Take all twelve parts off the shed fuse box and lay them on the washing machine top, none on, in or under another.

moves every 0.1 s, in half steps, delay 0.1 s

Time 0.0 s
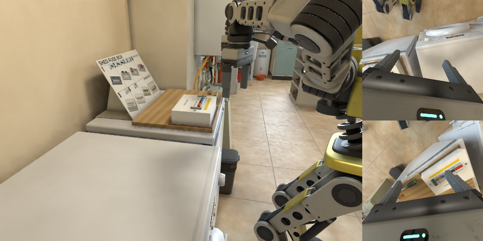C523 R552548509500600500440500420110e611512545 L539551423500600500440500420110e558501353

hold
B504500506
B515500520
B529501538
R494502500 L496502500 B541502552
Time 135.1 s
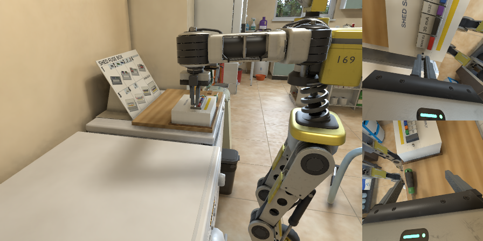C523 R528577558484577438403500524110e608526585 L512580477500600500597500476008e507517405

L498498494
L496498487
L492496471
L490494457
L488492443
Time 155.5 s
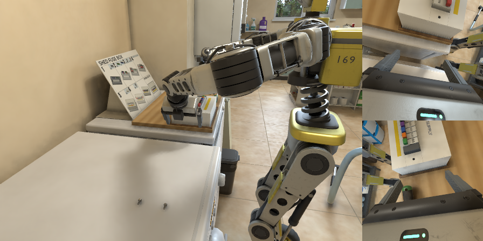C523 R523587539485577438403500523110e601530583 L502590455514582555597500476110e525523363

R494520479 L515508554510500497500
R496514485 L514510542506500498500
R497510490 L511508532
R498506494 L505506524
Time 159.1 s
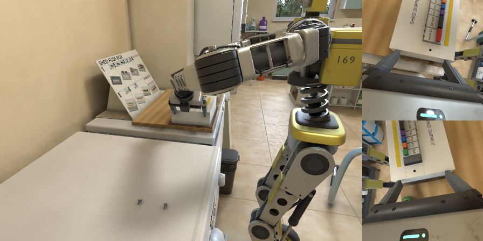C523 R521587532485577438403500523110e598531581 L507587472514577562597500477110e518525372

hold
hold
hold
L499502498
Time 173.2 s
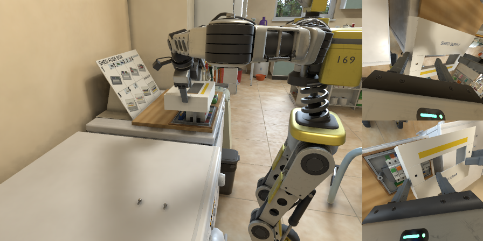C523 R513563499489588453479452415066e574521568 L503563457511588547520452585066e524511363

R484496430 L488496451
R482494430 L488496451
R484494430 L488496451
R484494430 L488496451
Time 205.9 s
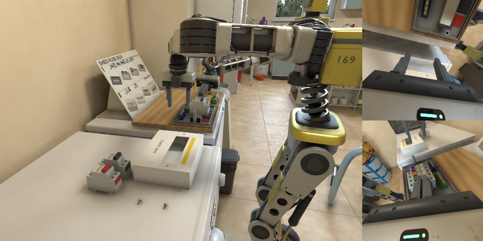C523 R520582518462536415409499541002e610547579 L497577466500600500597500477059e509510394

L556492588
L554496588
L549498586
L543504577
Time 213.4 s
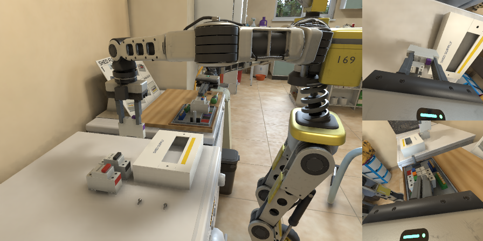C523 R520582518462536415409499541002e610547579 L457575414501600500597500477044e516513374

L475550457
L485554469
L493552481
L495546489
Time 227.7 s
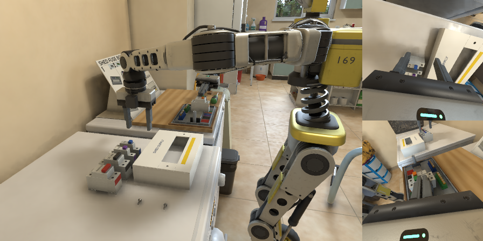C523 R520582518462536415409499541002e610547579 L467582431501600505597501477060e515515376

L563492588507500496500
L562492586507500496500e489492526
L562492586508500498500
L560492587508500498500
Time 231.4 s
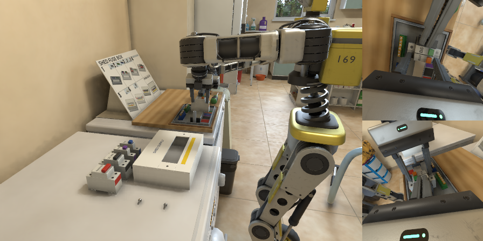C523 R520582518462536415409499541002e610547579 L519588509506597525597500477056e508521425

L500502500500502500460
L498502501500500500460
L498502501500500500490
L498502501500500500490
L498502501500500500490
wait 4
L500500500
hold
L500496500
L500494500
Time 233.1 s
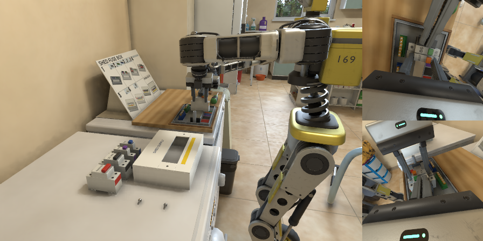C523 R520582518462536415409500541002e610547579 L519586509506597525597500476044e508520425

hold
hold
hold
L500498500
L499496498
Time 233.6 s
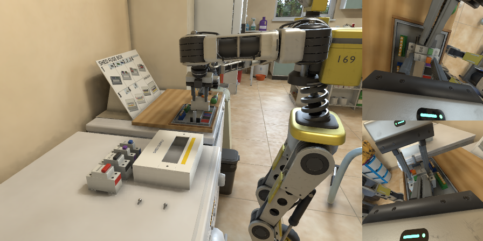C523 R520582518462536415409499541002e610547579 L519586509506597525597500476044e508520425

L499492496
L498486492
L495476489
L494466485
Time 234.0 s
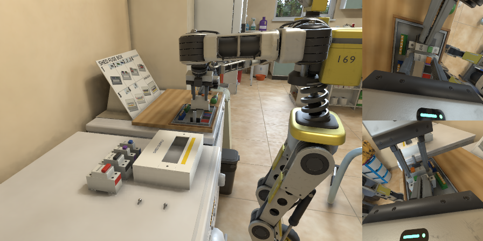C523 R520582518462536415409499541002e610547579 L519583507506597525597500476044e508519423

L495458481
L493452477
L485454469
L474460462
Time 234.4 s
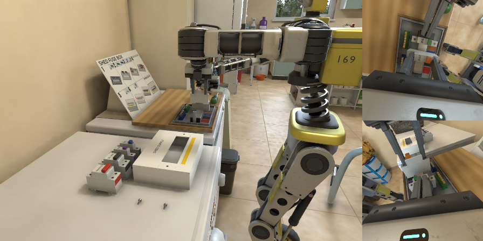C523 R520582518462536415409499541002e610547579 L517573502506597525597500476044e507514417

L463472450e499482444
Re496498501 L454482440e501488439
L443494431e503496430
L434500423
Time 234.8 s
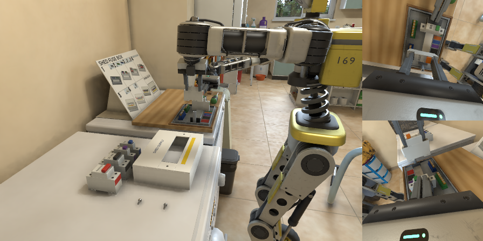C523 R520582518462536415409500541002e610546579 L508569490506597525597500476044e507511404

L431506420
L429504418
L429504420
L431504420
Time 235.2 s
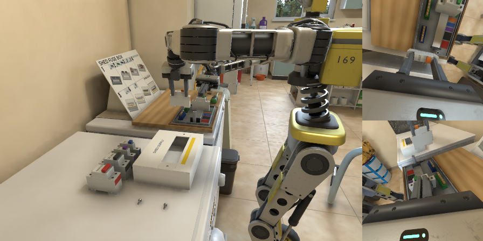C523 R520582518462536415409500541002e610547579 L493570472506597525597500476044e510513389

L431506420
L431508420
L429506420
L429504420
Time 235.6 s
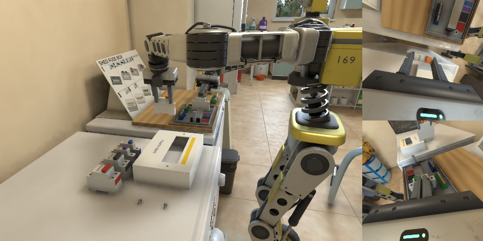C523 R520582518462536415409500541002e610547579 L478571455506597525597500476044e513515380

L432504422e510500476
L434508423e507500481
L439516426e505502488
L449526429
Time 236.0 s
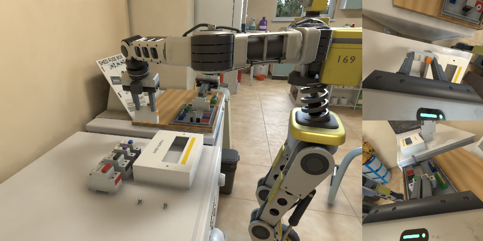C523 R520582518462536415409500541002e610547579 L465573438506597525597500476044e515516377

L460536439
L471544450
L481550464
L490552474
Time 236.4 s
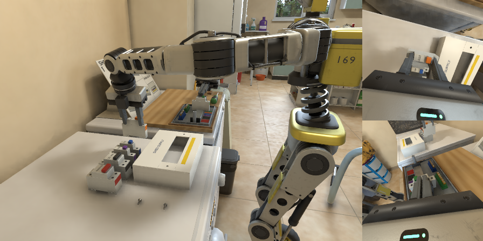C523 R520582518462536415409500541002e610547579 L458582427506597525597500476044e515519376

L496548485
L497542490
L497534497
L499526498
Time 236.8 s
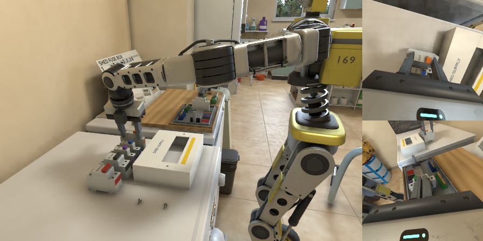C523 R520582518462536415409500541002e610547579 L457591425506597525597500476044e516523376

L500516500
L498510501
L498504501
L500502500
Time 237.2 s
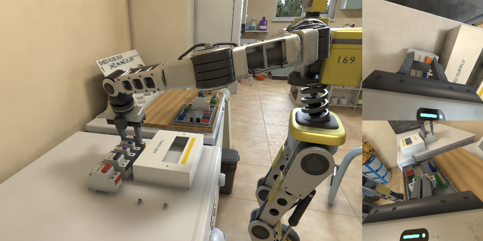C523 R520582518462536415409500541002e610547579 L457594425506597525597500476044e515524377

hold
hold
L500502500500500500516
hold
hold
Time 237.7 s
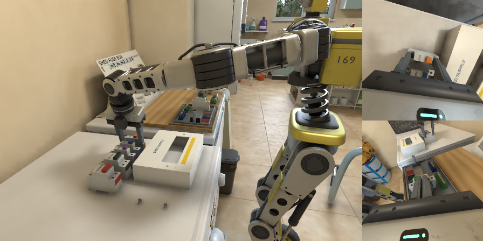C523 R520582518462536415409500541002e610547579 L457594425506597525597500476060e515524376

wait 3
L500498500
L500492500
L498482501
L499474502
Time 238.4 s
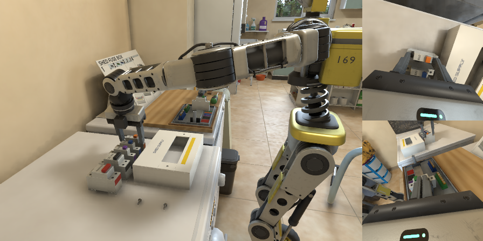C523 R520582518462536415409500541002e610547579 L457592424506597525597500476060e516523376

L505468511
L514466521
L527468536
L537474550
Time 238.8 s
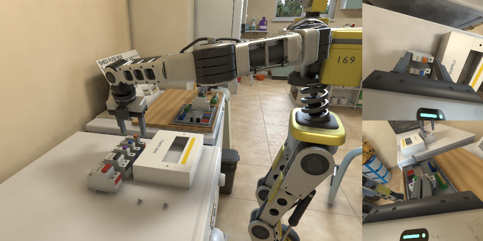C523 R520582518462536415409500541002e610547579 L461585429506597525597501476060e516521375

L548482565
L555486576
L561490582e492488515
L561490584
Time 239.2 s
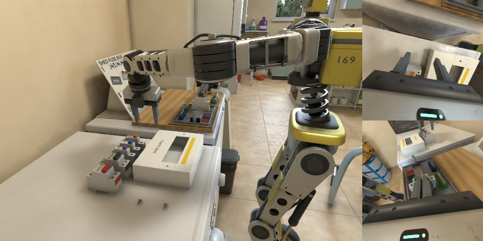C523 R520582518462536415409500541002e610546579 L472581444505597525597501477060e515519376

L561490584
L561492582
L561492582
L563492584
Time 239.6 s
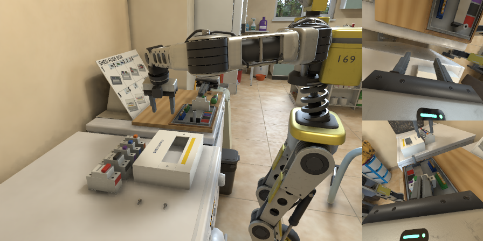C523 R520582518462536415409500541002e610546579 L485580462506597525597500477060e512518383

Re501500502 L561492584e482492553
L561490582e483490557
L561490582499500498500e485492563
L561490582e486494568
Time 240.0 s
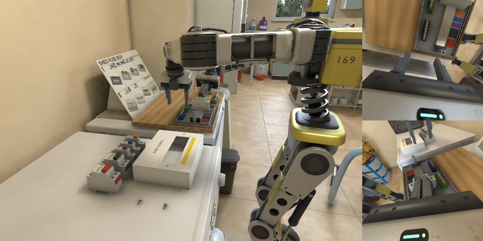C523 R520582518462536415409500541002e610546580 L498577479506597525597500476060e508516395

L561492582e489494572
L561494582
L558494581
L552498579
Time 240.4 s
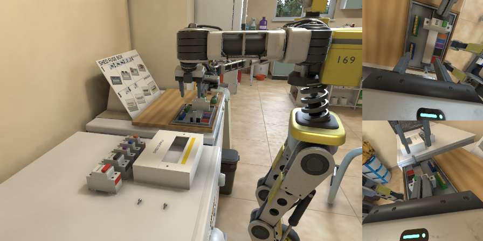C523 R520582518462536415409500541002e610546580 L511576497506597525597500476060e507515412

L543506571
L535512563
L522518550
L512522536
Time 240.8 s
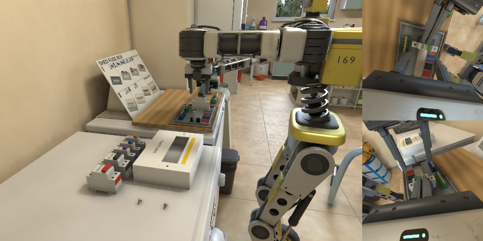C523 R520582518462536415409500541002e610546580 L519577509506597525597500476060e508516423

L506524521
L503520512
L501514504
L498510501
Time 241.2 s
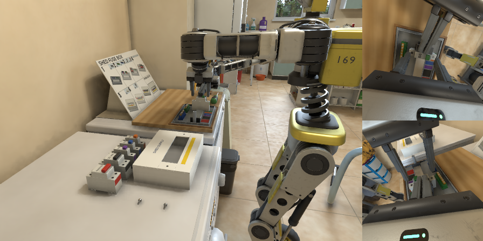C523 R520582518462536415409500541002e610546580 L520582514506597525597500476060e509519429

hold
hold
hold
L500502500500498500497
L500504500500498500496
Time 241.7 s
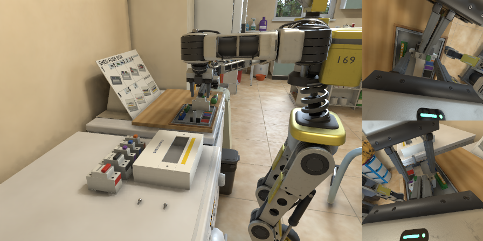C523 R520582518462536415409500541002e610546580 L520583514506597525597500477060e509519429

L500508500
L500512500
L502514501
L502516501
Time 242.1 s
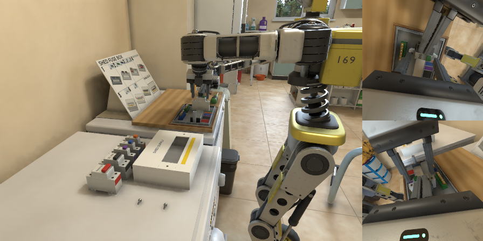C523 R520582518462536415409500541002e610546580 L520584513506597525597500477056e509520429

L500516500
L500512500
L500508500
hold
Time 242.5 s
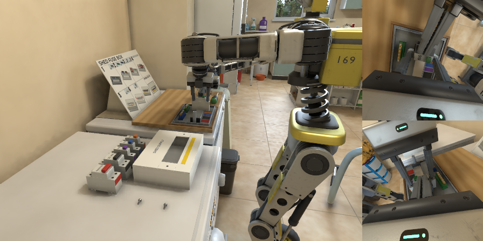C523 R520582518462536415409500541002e610546580 L520587513506597525597500477056e509522429

hold
L498502501500500500460
L498502501500500500460
L500500500500500500460
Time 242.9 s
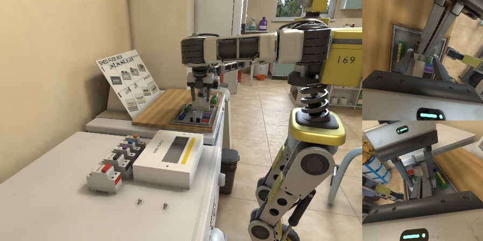C523 R520582518462536415409500541002e610546580 L520588513506597525597500477044e509522429

L500500500500500500490
L500500500500500500490
L500500500500500500490
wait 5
L500496500
L499494498
L499490498
L499490498
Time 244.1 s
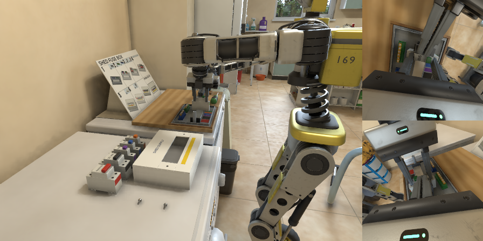C523 R520582518462536415409500541002e610546580 L520587513506597525597500477044e509521429

L498494499
hold
L498498501
hold
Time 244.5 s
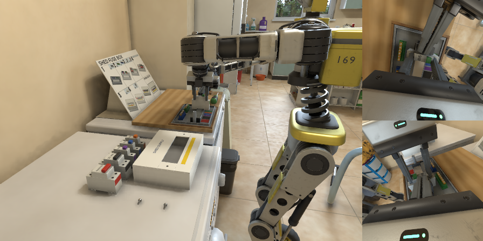C523 R520582518462536415409500541002e610546580 L520586513506597525597500477044e509521428

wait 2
L499496498
L498492494
L497484490
L497474488
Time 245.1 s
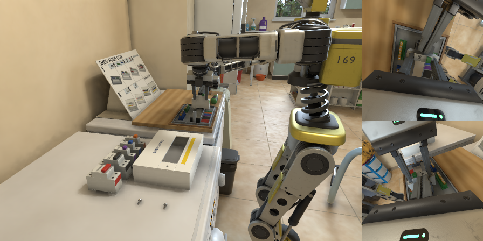C523 R520582518462536415409500541002e610546580 L520584512506597525597500477044e509520427

L496466485
L492456479
L491450476
L481454468
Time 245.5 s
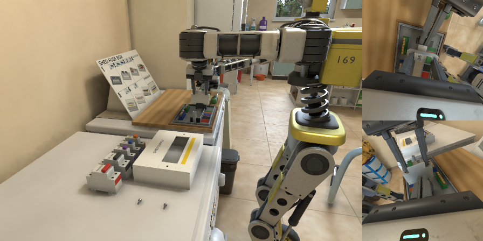C523 R520582518462536415409500541002e610546580 L519576508506597525597500477044e508517424

L471464458
L457474446e495484439
L446486436e497490432
L435498427e501496429
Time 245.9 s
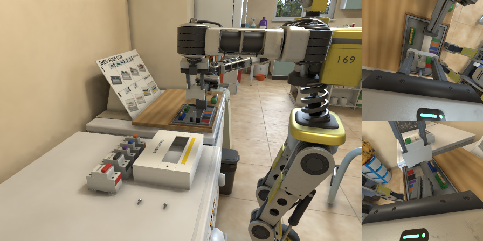C523 R520582518462536415409500541002e610546579 L510569497506597526597500477044e507512411

L430504422
L427504419
L427504419
L427504419
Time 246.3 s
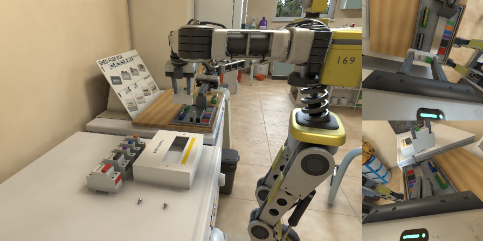C523 R520582518462536415409500541002e610546580 L495570479506597525597500477044e508513395

L427504419
L427506419
L425506419
L425504419500500500500
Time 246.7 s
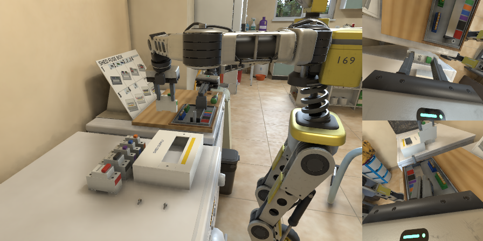C523 R520582518462536415409500541002e610546580 L482571464506597525597500477044e510515387

L427504419
L434512421e507500479
L441522425
L452532435
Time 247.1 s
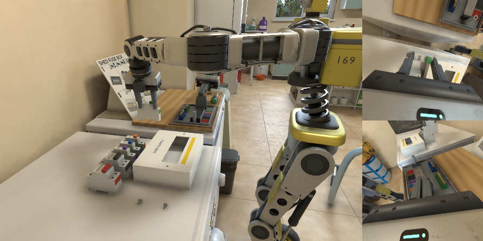C523 R520582518462536415409500541002e610546580 L466573445506596526597500477044e513516380

L465542443
L477550457
L487554468
L493552481
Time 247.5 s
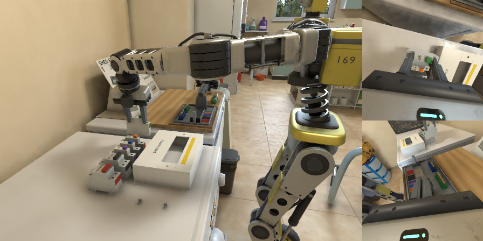C523 R520582518462536415409500541002e610546580 L460584435506596526597500477044e514520378

L497546488
L499538496
L499530498
L500520500
